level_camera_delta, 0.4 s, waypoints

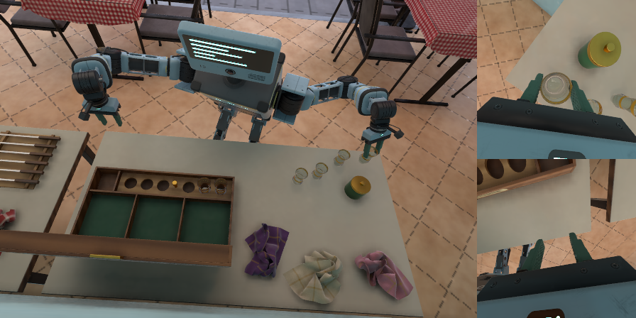R -454 818 625, 0 100 0, -100 0 5, 50. L 644 905 575, 15 91 -39, -93 0 -37, 52. Base. Camera 1022, 5 86 50, 100 -6 0

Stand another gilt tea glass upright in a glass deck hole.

R500501500500500500500 L490422495500502500497 B500500500
